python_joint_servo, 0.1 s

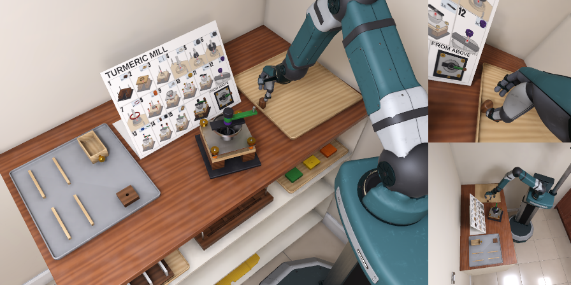R joints 82 54 104 -15 14, 161 -578 77, 15 -1 -99, -6 -100 0, 40, tips 15 19 125, 24 74 125, 6 75 126. Torso joints 861. Base. Camera 485 351 1029, -10 -61 -78, -99 17 -1
arm.servo_j([1.436, 0.939, 1.810, -0.265, 0.241])
arm.gripper.move(0.040)
arm.move_thumb(0.015, 0.019, 0.125)
arm.move_index(0.024, 0.074, 0.125)
arm.move_middle(0.006, 0.075, 0.126)
torso.move(0.861)
base.move(0.000, 0.000, 0.000)

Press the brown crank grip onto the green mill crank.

arm.servo_j([1.437, 0.947, 1.804, -0.270, 0.240])
arm.move_middle(0.006, 0.074, 0.126)
